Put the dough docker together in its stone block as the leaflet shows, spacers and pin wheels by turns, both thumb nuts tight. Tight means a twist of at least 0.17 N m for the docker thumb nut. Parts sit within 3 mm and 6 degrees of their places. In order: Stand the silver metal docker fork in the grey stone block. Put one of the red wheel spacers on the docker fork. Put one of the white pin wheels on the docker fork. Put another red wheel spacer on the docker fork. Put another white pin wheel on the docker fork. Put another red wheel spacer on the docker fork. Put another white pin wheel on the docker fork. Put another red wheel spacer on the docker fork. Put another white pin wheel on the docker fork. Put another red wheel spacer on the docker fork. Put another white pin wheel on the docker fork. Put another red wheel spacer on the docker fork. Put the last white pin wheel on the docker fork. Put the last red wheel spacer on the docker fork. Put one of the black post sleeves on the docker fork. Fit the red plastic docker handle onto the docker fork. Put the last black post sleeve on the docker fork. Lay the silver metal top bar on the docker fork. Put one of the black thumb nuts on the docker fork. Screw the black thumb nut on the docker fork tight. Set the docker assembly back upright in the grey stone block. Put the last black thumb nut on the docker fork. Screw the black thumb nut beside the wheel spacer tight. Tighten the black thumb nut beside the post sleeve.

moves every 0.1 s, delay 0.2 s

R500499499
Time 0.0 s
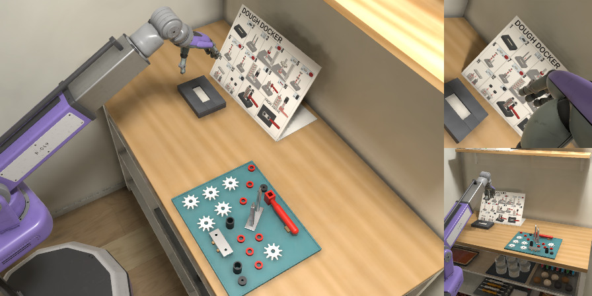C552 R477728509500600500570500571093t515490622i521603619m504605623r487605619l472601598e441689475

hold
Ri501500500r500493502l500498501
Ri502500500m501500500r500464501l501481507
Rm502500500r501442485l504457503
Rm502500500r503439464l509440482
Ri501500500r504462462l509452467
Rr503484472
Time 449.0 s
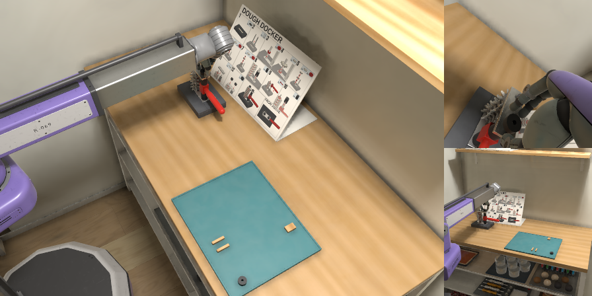C552 R480758532501600500459500591030t515525622i524570623m506569623r492531579l482532570e473708495

Rt500503500i500494499m500495500
Rt500504500i500494499m500495500
Rt499500500i499500500m500497500
Rt500505499i499499500m500499499r500500499
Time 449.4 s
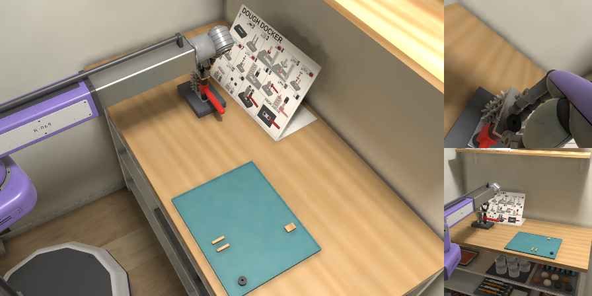C552 R480758532500600500459500591020t515528622i524563623m506564623r492531579l482532570e474709495

Rt501510497i499496499m500497498r500499496l501500498
Rt501511497i499494499m500496498l501499496
Rt501508497i499495499r500499496l502499496
Rt500508498i499494499m500495499r500499496l502499496
Rr500499496l501499496
Rt500509498m500495498r500499496l501499496
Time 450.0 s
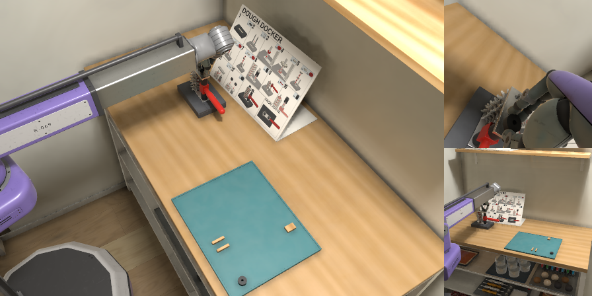C552 R480758532500600500459500591018t515530622i524563623m506563623r492530575l483531566e474709495

Rt501510497r500499496l501500496
R500499498500501500500r500499496
R500499498500507500500t501511497r500499496l500500498
R500499499500515500500r500499496l500500498
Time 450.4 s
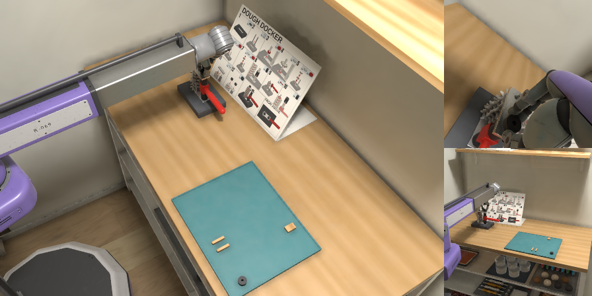C552 R480758532500600500459500591018t515529622i524562623m507562623r492529571l484530561e473709495

R499499499500526500500r500500496
R499499499500535500500m499494498l500501499
R499499498500539500500t502511497r500500497l500501499
R499498499500540499500t503512497i499494499r500500497
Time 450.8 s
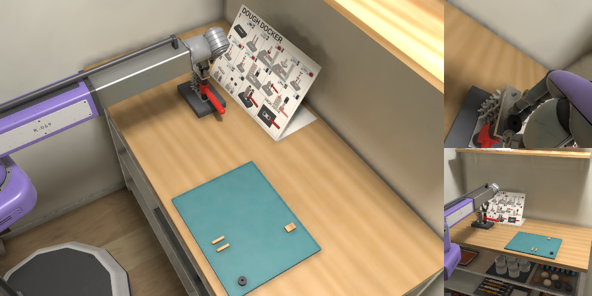C552 R481758532500600500478500598018t514529622i524562623m507563623r492528567l484530558e469709493

R499499499500541499500
R499499499500541499500t503512496r500501498
R500499499500541499500
R500499499500541499500
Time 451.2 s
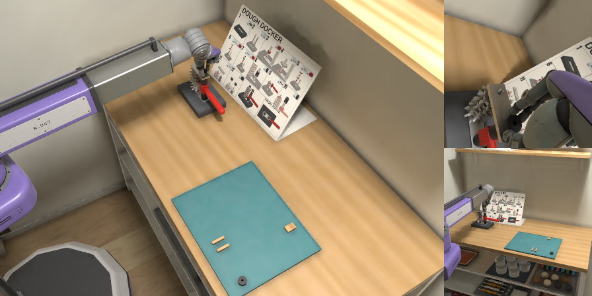C552 R480758532499600499533501594017t514530622i524562623m506562623r492528565l483531557e454709491

R499499499500540499500
R499499499500541499500
R499499499499541499500
R499499499499541500500
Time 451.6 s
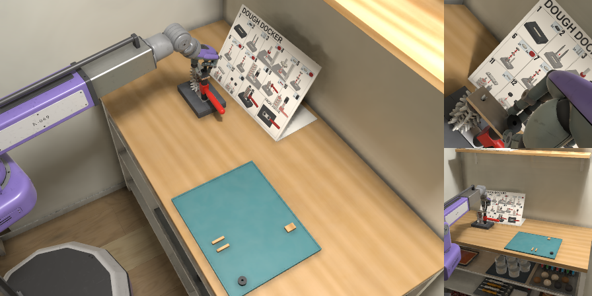C552 R481758532499600500579501562017t515530622i524562623m506562623r492529564l483531557e442709496

R499499499499540500500
R500499499499540499500
R500499499499541499500
R500499499499541500500
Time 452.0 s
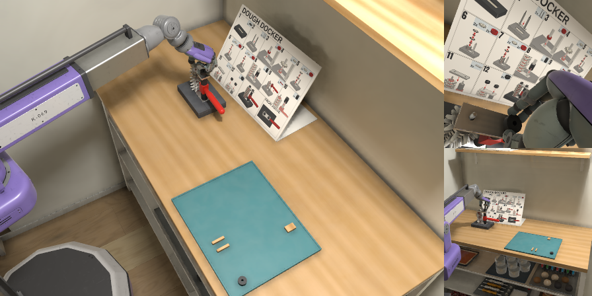C552 R481758532499600500599501510017t515530622i524562623m506562623r492529564l483531557e435708508

R499499499499541500500
R500499499499541500500
R500499499499541500500
R500499499499541501500
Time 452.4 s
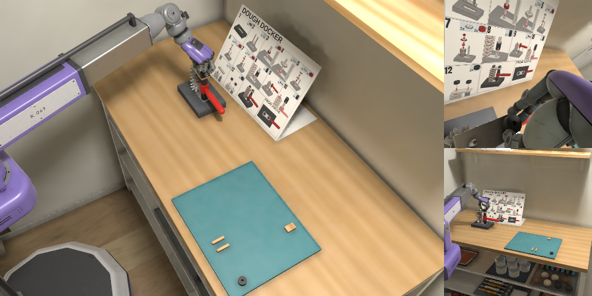C552 R481758532500600501589500455017t515530622i524562623m506562623r492529564l483531557e437709522

R499499499500541501500
R500498499500540501500
R500498499499534501500
R500499499499524501500
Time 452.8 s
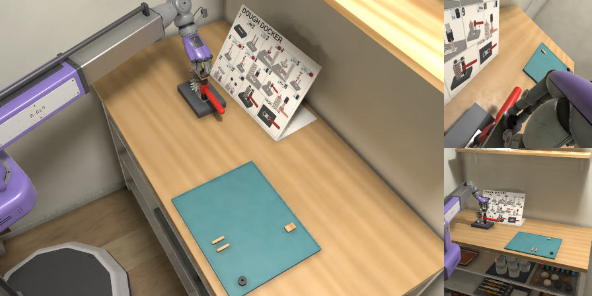C552 R481758532500600501551501414017t515530622i524562623m506562623r492529564l483531557e446708535

R499499499500513501500
hold
hold
hold
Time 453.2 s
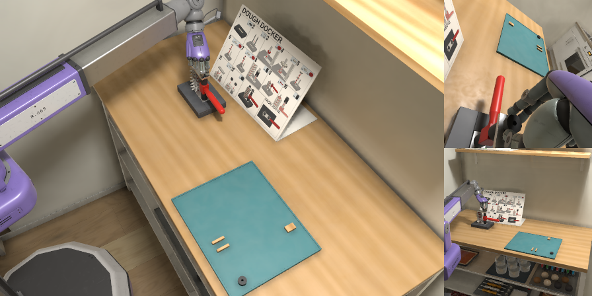C552 R481758532500600500518500402017t515530622i524562623m506562623r492529564l483531557e454708540

Rt502506499i500497500m500497499
Rt500499500i500499500m500499500r500501500
Ri500501500m500501500r500500499
Rr500499500
Rt500500499i500501500m500501499r500499500
Rt500499500i500501500m500501500
Rt500495500i499506500m500505500
Rt500494500i499510499m500509500r499501505l500500502
Rt501496500i500507500m500507500r499501506l499500509
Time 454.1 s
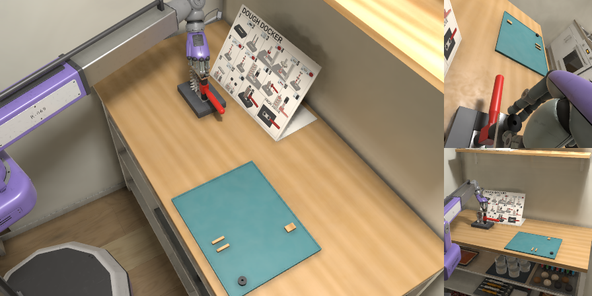C552 R481758532500600500517500401021t514528622i524564623m506564623r493528565l483531557e455708540

Rt501499500i500503499m500503500r499500506l499500506
Rr500502507l499501509
Ri500499500r500502506l500501506
Rl500501506
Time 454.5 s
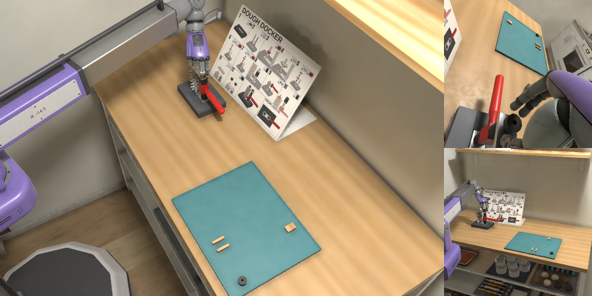C552 R480758532500600500517501401034t515523622i524572623m506572623r492529571l482531563e455708540

Rr500501502l500501502
Rl500501502
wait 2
R500499498500493500500
R500499498500484500500
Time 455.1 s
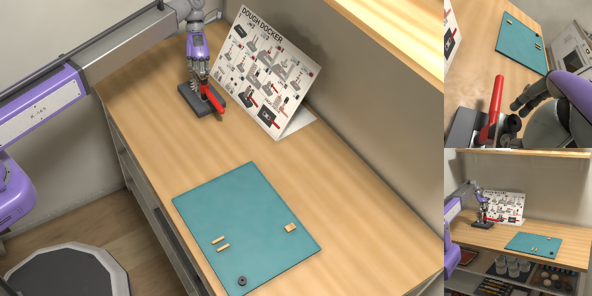C552 R480758532500600500517501401033t515523622i524571623m506572623r492531578l482532570e455708540

R499499498500468500500
R499499499500454500500
R499499499500447499500
R499498499501445499500
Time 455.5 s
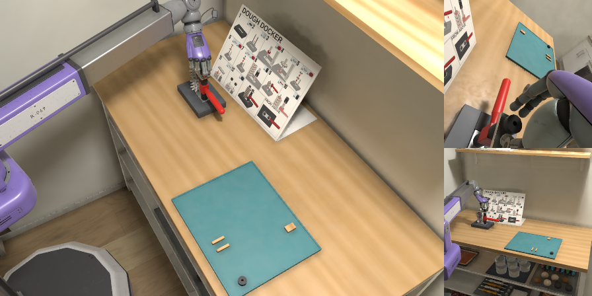C552 R481758532499600500539501408033t515523622i524571623m506572623r492531578l482532570e450708537

R499498498501446499500
R500499498501446499500
R500499499501445499500
R500499498501445500500
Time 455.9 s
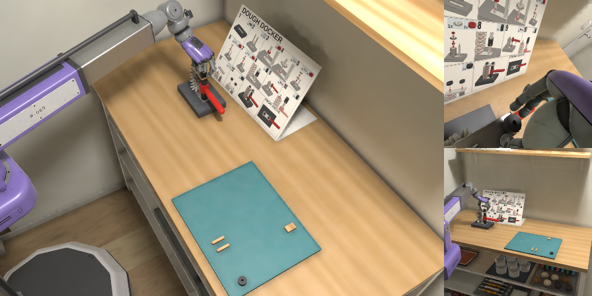C552 R481758532499600499591501459033t515523622i524571623m506572623r492531578l482532570e437708522

R499499498501445500500
R500499498502445500500
R500498498502445500500
R501498498502444500500
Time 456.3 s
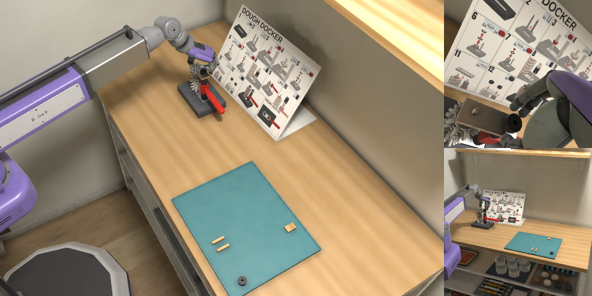C552 R480758532499600498594502534033t515523622i524571623m506572623r492531578l482532570e437709503

R500498498502445500500
R501499499502445501500
R501499499501445501500
R501499499501446501500
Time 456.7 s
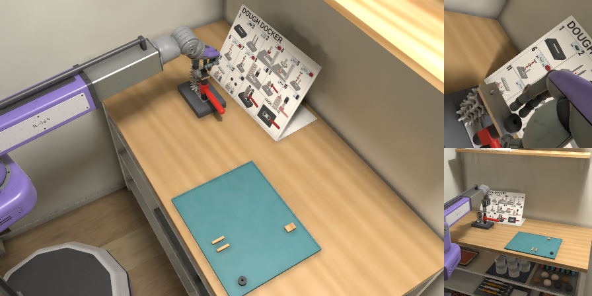C552 R480758532501600498543501590033t515523622i524571623m506572623r492531578l482532570e450708492

R500499499501455501500
R500499499501467502500
R499499499500482502500
R499498499500493501500
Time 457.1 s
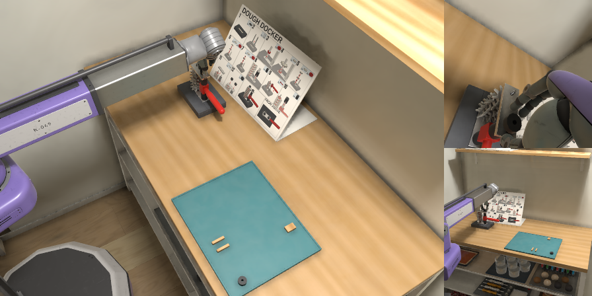C552 R480758532502600500474501596033t515523622i524571623m506572623r492531578l482532570e469708493

hold
R500499499
hold
hold
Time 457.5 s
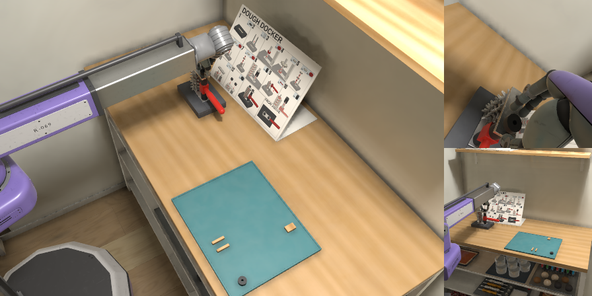C552 R480757532501600500458500591033t515523622i524571623m506572623r492531578l482532570e473708495

Rt500501500i500498500m500498500
Rt500504500i500495500m500495500
Rt500504500i500495500
Rt500504500i500495500m500495500
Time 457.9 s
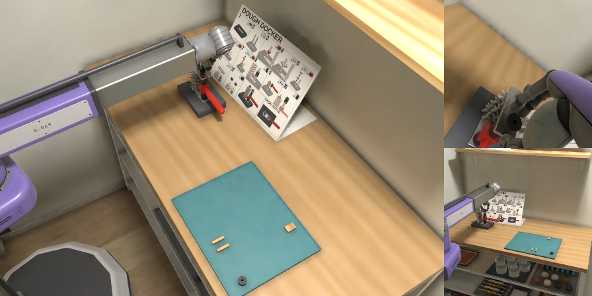C552 R480758532500600500458500591031t515524622i524570623m506571623r492531578l482532570e474709495

Rt500504500i500495500m500495500
Ri500495499m500495500
Rt500504500i500499500m500495500
Rt500502499i500498499m500499499
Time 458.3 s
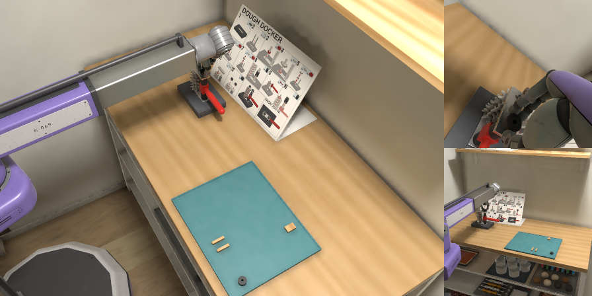C552 R480758532500600500458500591021t515529622i524565623m506564623r492531578l482532570e474709495

Rt500507498i499496499m500498498r500499498l501500499
Rt501508497i499494499m500496498r500499496l502499496
hold
Rt501507498r500499496l502499496
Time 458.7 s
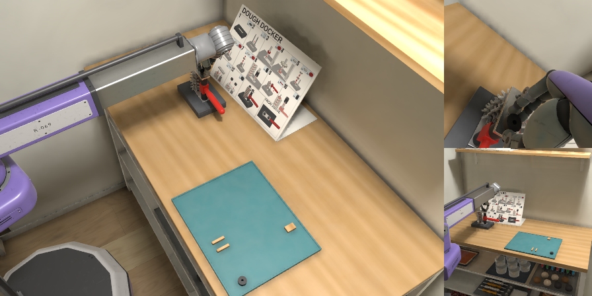C552 R480758532500600500458500591019t515530622i524564623m506564623r492531577l482532569e474709495

Rr500499496l501499496
Rr500499496l501499496
Rt501508498r500499496l501499496
Rr500499496l501500496
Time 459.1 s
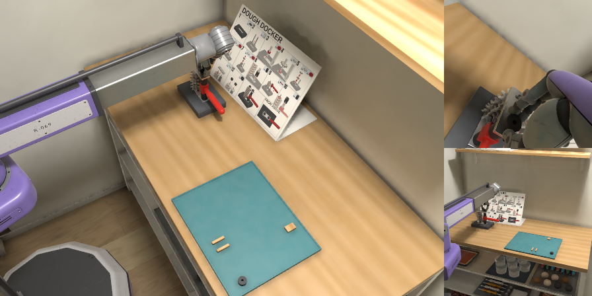C552 R480758532500600500458500591018t515530621i524564623m506563623r492530572l483531564e474709495

R499499499500504500500i499494499r500499496
R499499499500511500500t501509497m500495498r500499496
R499499499500521500500r500499496l500501498
R500499499500531500500
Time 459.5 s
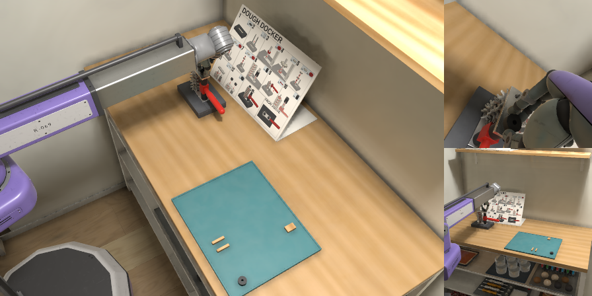C552 R480758532500600500462500592018t515530622i524563623m506563623r492529568l484530559e473709495

R500499498500538500500t502510497r499500497
R499499498500540499500t503511497
R499499498500541499500
R499499499500540499500i499494499r500501498
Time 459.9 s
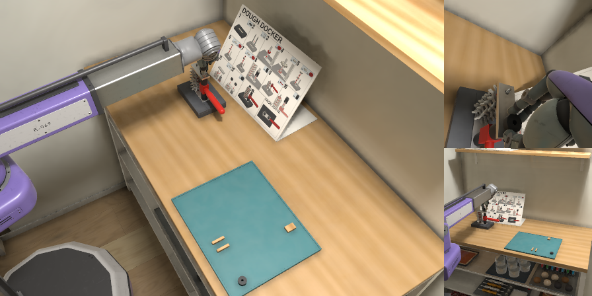C552 R481758532499600499505501600018t514530621i524563623m506563623r492528565l483531557e464709491

R500499499500541499500
R500499498500541499500
R499499499500541499500
R499498499500541499500
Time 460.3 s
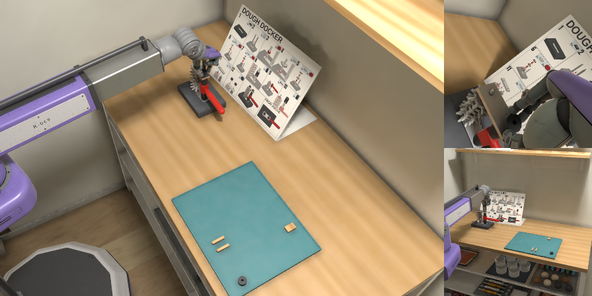C552 R481758532499600499558501582018t515530621i524563623m506563622r492529564l483531557e449709492

R499498499500541499500
R500499499499541499500
R500499499499541499500
R499499500499541500500
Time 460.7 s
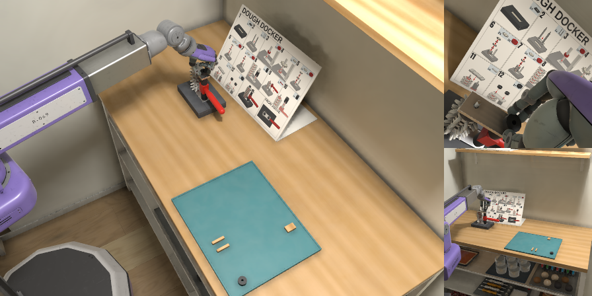C552 R481758532499600500593501538018t515530622i524563623m506563622r492529564l483531557e438709500

R499499499499540500500
R500499500499540500500
R500499500499541500500
R500499499499541500500
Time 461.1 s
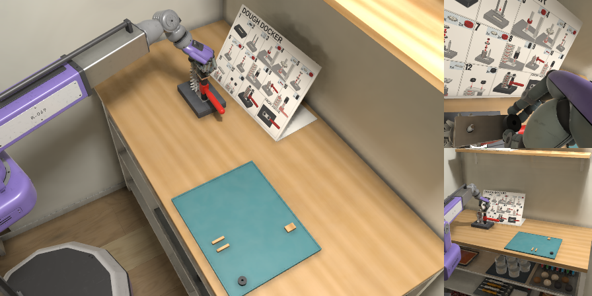C552 R481758532499600501598501482018t515530622i524563623m506562622r492529564l483531557e435709513

R500499499499541500500t504512497
R500499499499541500500
R500499499499541501500
R500499499499541501500
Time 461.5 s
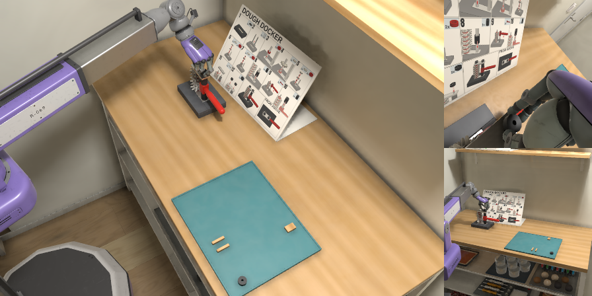C552 R481758532500600501573500432018t515530622i524562623m506563622r492529564l483531557e439709527

R500498499499537501500
R500498499499529501500
R500499498500519501500
R500499498500509501500
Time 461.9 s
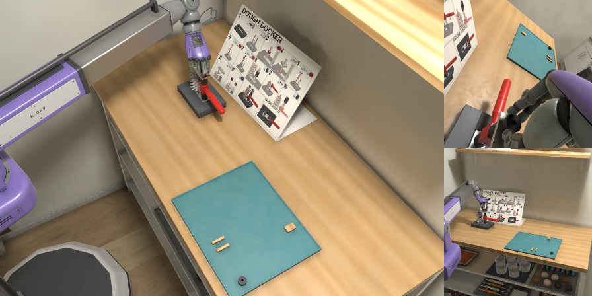C552 R481758532500600500529500404017t515530622i524562623m506563622r492529564l483531557e450708538

hold
hold
R500499499500500500500t503509497i499496499m500497499
Rt501503499i500499500m500499500r500500499
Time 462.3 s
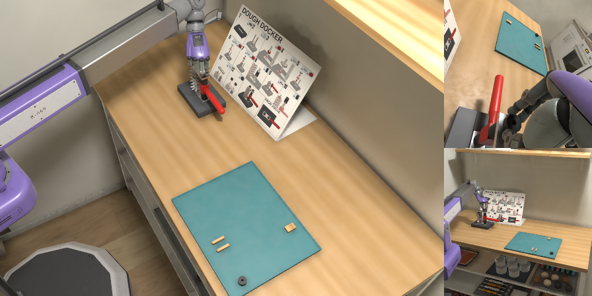C552 R481758532500600500517500401017t515530622i524562623m506563622r492529564l483531557e455708540

Rt500499500i500501500m500501500r500499500
Rr499500500
Ri500501500m500501500r500500499
Rt500499500i500501500m500501500r500501499
Rt501497500i500503500m500504500
Rt501493500i500508500m500507500r500500503l500499503
Rt500496500r500499505l499500505
Rt500499500i500504500r499501509l499501510
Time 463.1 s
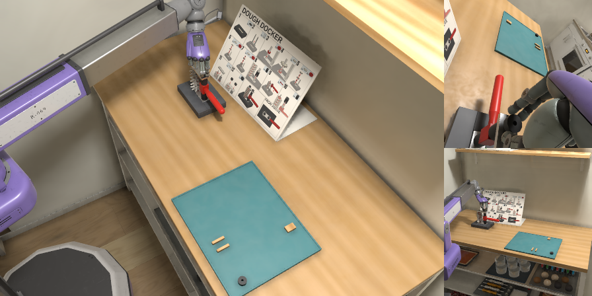C552 R481758532500600500517500401025t515526622i524566623m506566623r492529565l483531557e455708540

Rr499502507
Rl500501503
Rr500501503l500501502
Rr500501503l500501502
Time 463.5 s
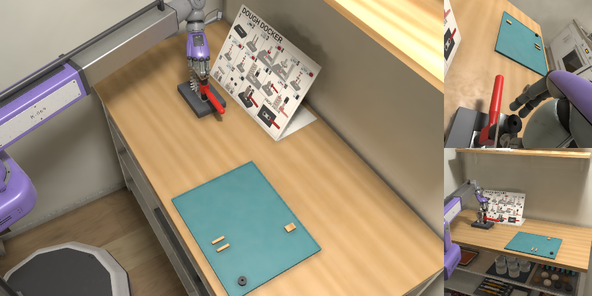C552 R481758532500600500517500401032t515524622i524571623m506571623r492530574l482532566e455709540

Rl500501505
Rl500500504
Rl500500501
Rl500500501
R499498499500496500500
R499498499500489500500
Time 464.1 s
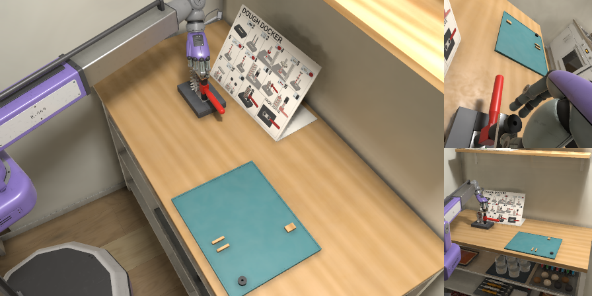C552 R481758532500600500517500401032t515524622i524571623m506571623r491531578l482532570e455708540

R499499498500476500500
R500499498501461500500
R500499498501450500500
R499499499500445499500
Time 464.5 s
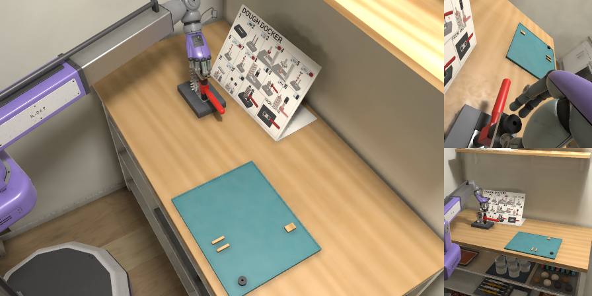C552 R481758532499600500539500408032t515524622i524571623m506571623r491531578l482532570e451708539

R499499499500445499500
R500499498501445499500
R500499498501445500500
R499499498501445499500
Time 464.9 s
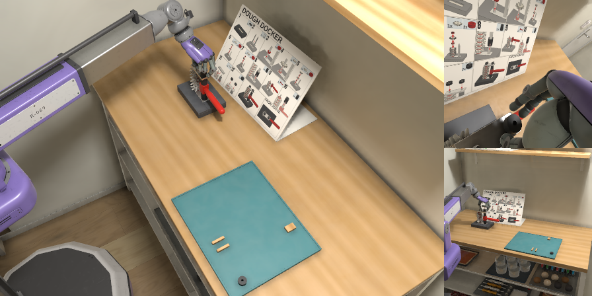C552 R481758532499600499591501459032t515524622i524571623m506571623r491531578l482532570e438709524

R499499498501445499500
R500499498502445500500
R500498498502445500500
R500498498502445500500
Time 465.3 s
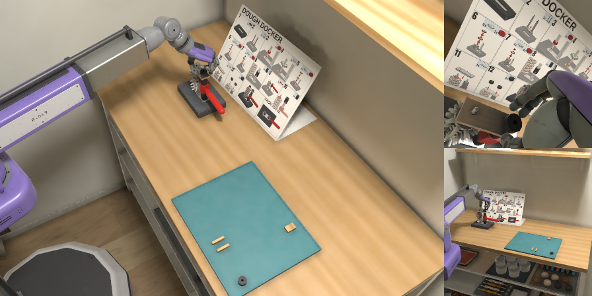C552 R480758532499600498594501534032t515524622i524571623m506571623r491531578l482532570e436709505

R500498498502445500500
R501499499501444501500
R501499499501444501500
R500499500501445501500
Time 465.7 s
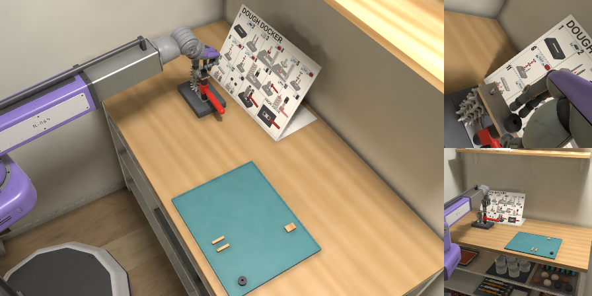C552 R480758532501600498544501590032t515524622i524571623m506571623r491531578l482532570e448709492

R500499499501451501500
R500499499501460502500
R500498499501475502500
R500498499500488501500
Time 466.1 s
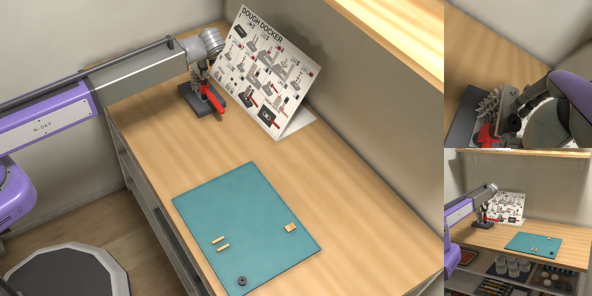C552 R480758532502600499474501596032t515524622i524571623m506571623r491531578l482532570e467708493

hold
R499499499
hold
hold
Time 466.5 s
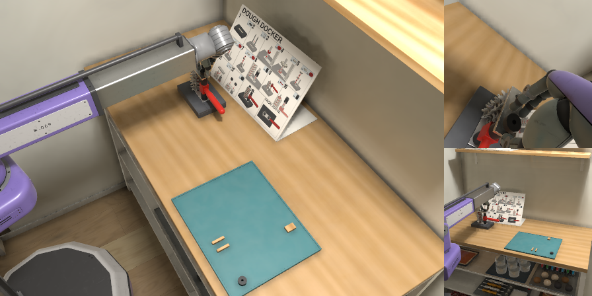C552 R480758532501600499458501591032t515524622i524571623m506571623r491531578l482532570e473708495

hold
Rt500504500i500494500m500497500
Rt500505500i500493500m500495500
Rt499505500i500492499
Rt499505500i500492499m500495500
Rt500504500i500497499m500495500
